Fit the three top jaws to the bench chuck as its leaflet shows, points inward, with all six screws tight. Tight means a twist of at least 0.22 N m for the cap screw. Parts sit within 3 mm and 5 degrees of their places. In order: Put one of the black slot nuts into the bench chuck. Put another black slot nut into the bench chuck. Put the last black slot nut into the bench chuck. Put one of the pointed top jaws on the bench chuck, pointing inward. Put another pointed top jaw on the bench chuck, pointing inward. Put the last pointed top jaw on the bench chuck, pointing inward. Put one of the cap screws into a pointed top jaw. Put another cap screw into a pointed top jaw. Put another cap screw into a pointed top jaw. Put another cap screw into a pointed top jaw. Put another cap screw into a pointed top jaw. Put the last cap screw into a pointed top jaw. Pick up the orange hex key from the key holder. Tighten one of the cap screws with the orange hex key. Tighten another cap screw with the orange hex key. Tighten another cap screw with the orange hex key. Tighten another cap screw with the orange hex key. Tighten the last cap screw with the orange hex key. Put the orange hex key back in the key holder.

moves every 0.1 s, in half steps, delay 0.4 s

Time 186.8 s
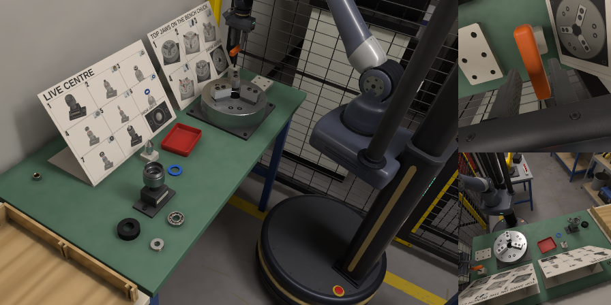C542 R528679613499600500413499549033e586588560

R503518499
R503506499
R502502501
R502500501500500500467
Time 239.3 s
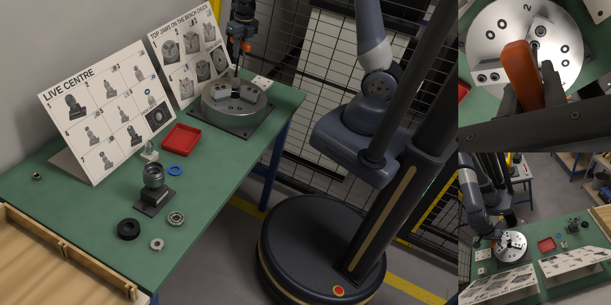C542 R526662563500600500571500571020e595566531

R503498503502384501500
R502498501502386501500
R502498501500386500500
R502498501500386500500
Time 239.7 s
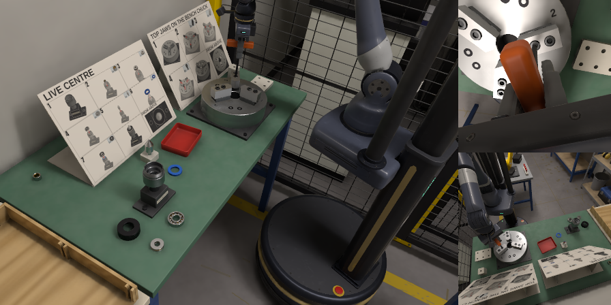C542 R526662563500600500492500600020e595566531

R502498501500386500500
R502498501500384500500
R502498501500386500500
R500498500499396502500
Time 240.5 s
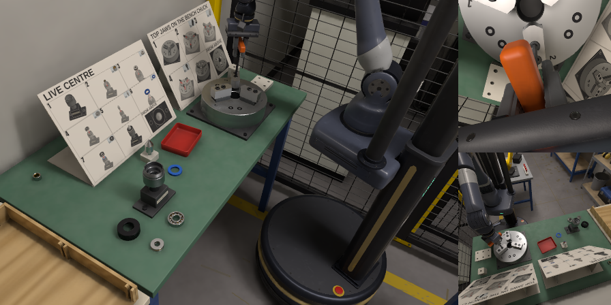C542 R526662563500600500403500474020e595566531

hold
hold
R502500501500502500500
R502502501502506501500
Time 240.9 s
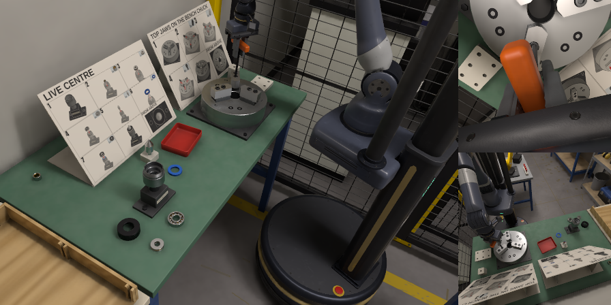C542 R526662563499600500415499447020e595566531

R502506501502508501500
R502508501500516500500
R504506501498556499500
R504502501500596500500
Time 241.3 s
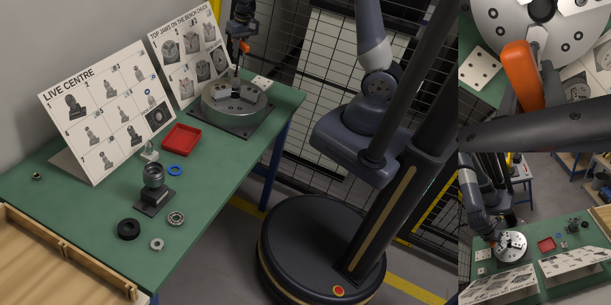C542 R526662563499600500414499448020e595566531

R504500499500612500500
R504500499500614500500
R504500499500616500500
R503500499501616498500
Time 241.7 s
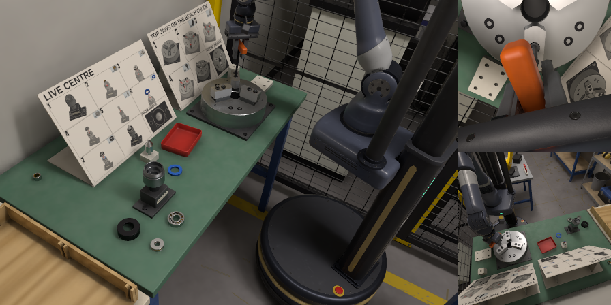C542 R526664564499600500403499478020e594567532

R503500499499614497500
R504500499498618499500
R504500499500618500500
R503500499500616500500
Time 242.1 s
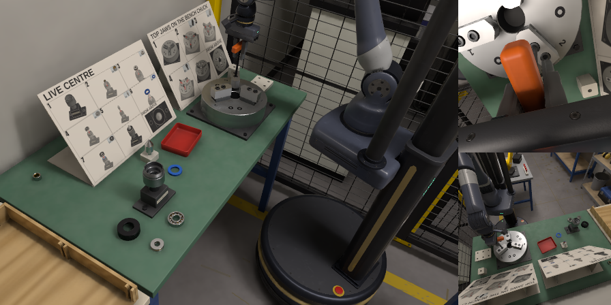C542 R526664563499600501420499560020e595566531

R503500499500616500500
R503500499498616499500
R502500501498618499500
R503500499500616500500
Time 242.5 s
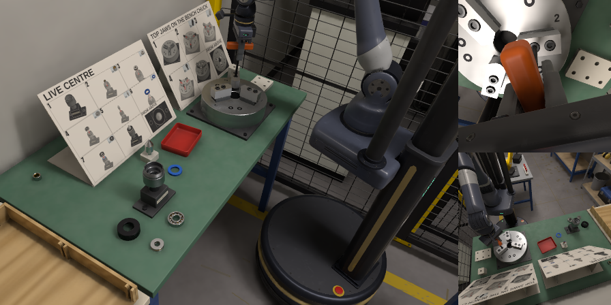C542 R526664563500600501496499600020e594567531

R503500499500614500500
R502500501500616500500
R502500501500616500500
R502500501500616500500
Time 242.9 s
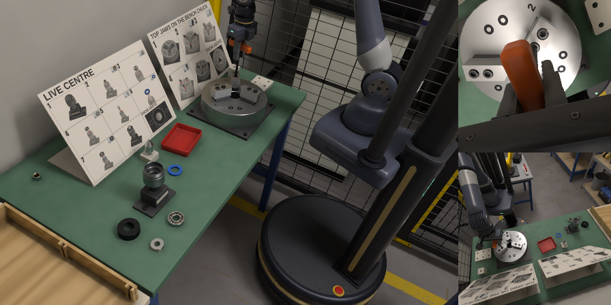C542 R526664563500600500575500566020e594567532

R502500501500616500500
R502500501500616500500
R502500501500616500500
R502500501500614500500
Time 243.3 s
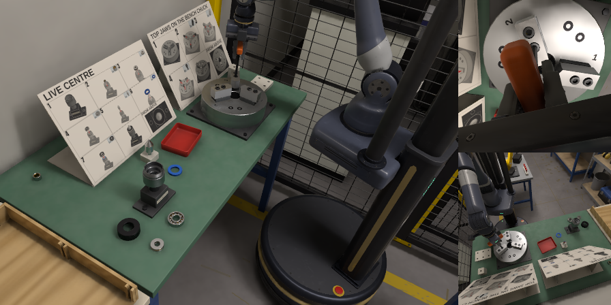C542 R526664563499600500599501483020e594567532

R502500501500614500500
R502498501500608500500
R502498501500566500500
R502498501500524500500
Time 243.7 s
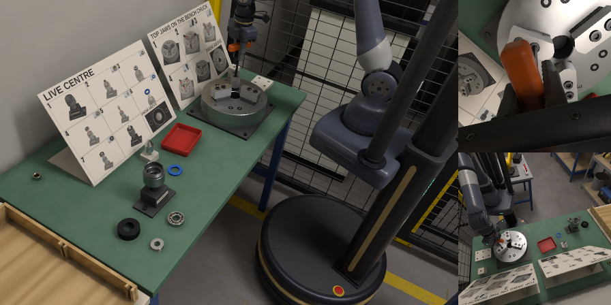C542 R526664563499600500550500413020e594567532

hold
hold
R502490501500484500500
R503484499500462500500
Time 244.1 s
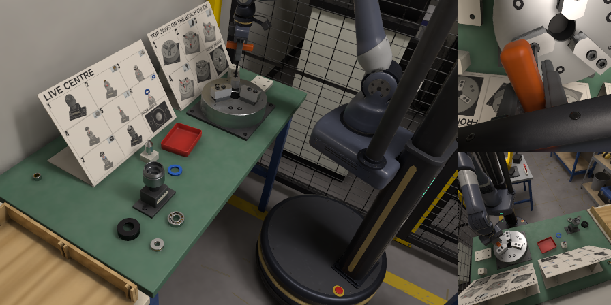C542 R526664563499600500490500401020e594567532

R503486499502430501500
R503494499500402500500
R503498499500390500500
R503498499499386502500
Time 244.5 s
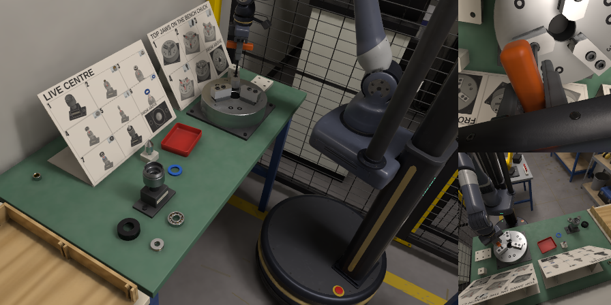C542 R526663563500600500498500400020e594567532

R504498499499384502500
R504498501500388500500
R504498501500386500500
R503498499500386500500
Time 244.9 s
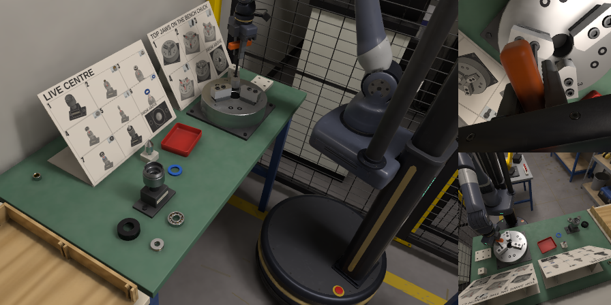C542 R526662563499600500566501425020e595566531

R504498499500388500500
R504498501500386500500
R504498501500386500500
R502498501500386500500
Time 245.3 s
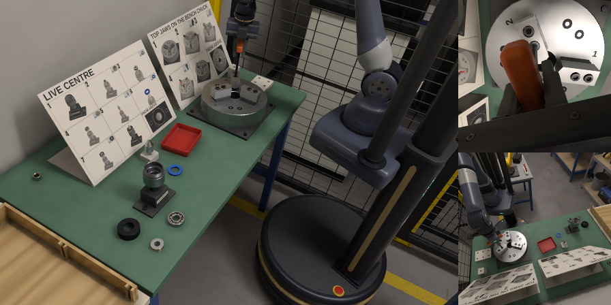C542 R526662563499600500600501502020e595566531

R502498501500386500500
R502498501502384501500
R502498501502384501500
R502498501500386500500
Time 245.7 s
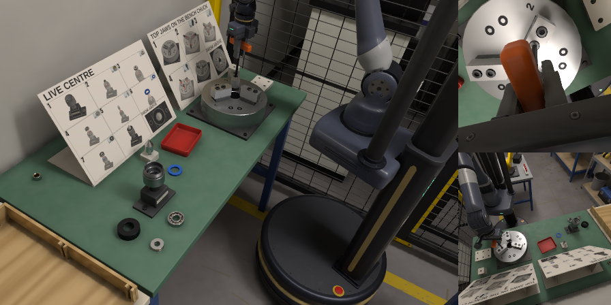C542 R527662563500600500563500578020e595566531

R502498501500386500500
R502498501500386500500
R502498501500386500500
R502498501500386500500
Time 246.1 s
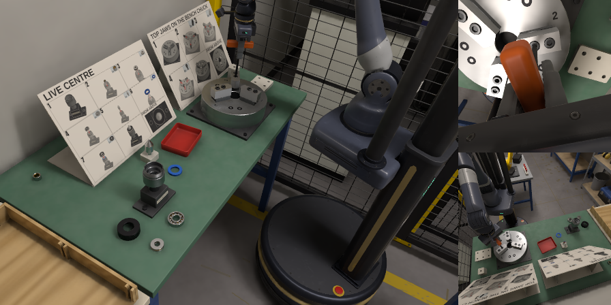C542 R526662563500600501481499598020e595566531

R502498501500384500500
R502498501499388502500
R502498501499386502500
R502498501500392500500
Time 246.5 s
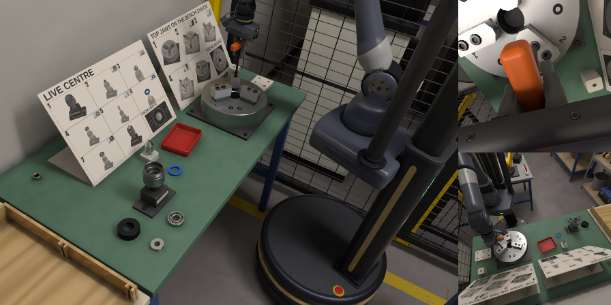C542 R526662563500600501412500548020e595566531

R503498499500436500500
R503498499500476500500
hold
R502498501
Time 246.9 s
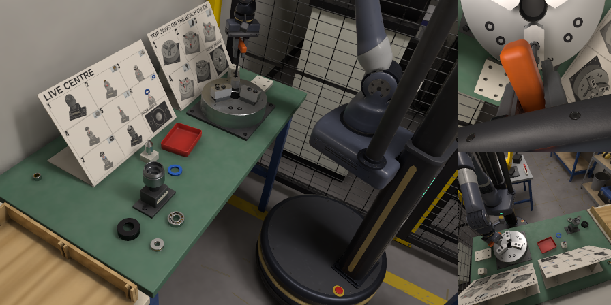C542 R526662563499600500406499465020e595566531

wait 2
R502500501500502500500
R502502501500506500500
R502506501499508502500
R502508501499516502500
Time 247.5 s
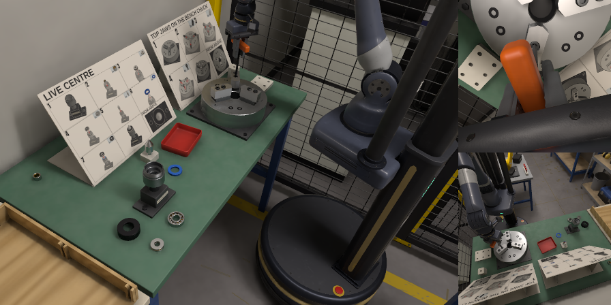C542 R526662563500600500415500447020e595566531

R504506501500554500500
R504502501500592500500
R504500501500608500500
R503500499500610500500
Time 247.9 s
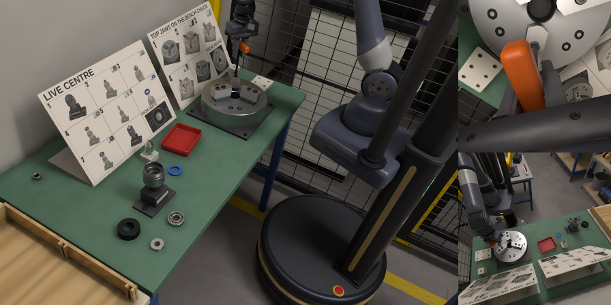C542 R526663563499600500413499450020e594567532

R503500499501610498500
R503500499500610500500
R504500499500612500500
R503500499500612500500
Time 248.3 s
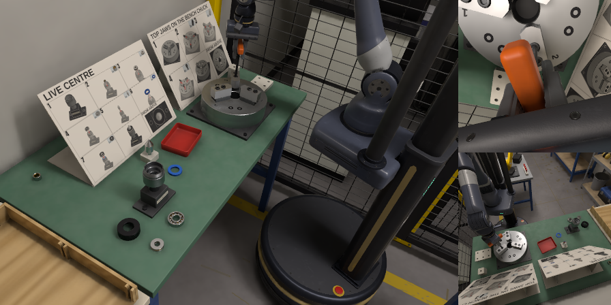C542 R526664564499600500400499507020e594567532

R503500499500612500500
R503500499500612500500
R502500501498610499500
R502500501498612499500
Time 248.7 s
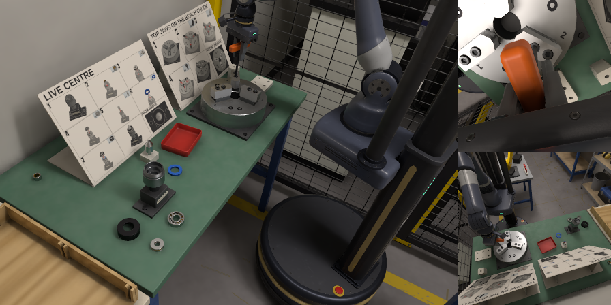C542 R526664563499600501439499579020e594567532

R503500499500612500500
R503500499500612500500
R503500499500612500500
R502500501500610500500
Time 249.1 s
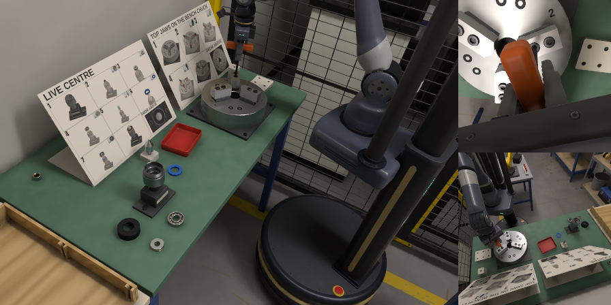C542 R526664563500600500519500598020e594567532

R502500501500610500500
R502500501500612500500
R502498501500610500500
R502498501500610500500
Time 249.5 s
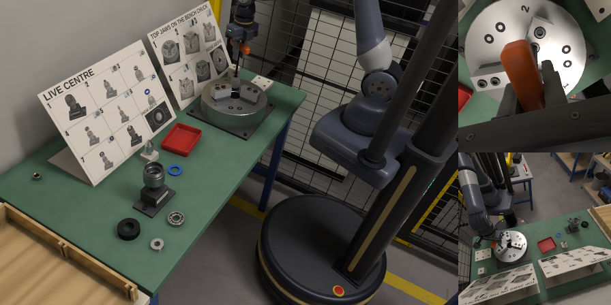C542 R526664563500600500587500550020e594567532

R502498501500612500500
R502498501500608500500
R502498501500592500500
R502498501500572500500
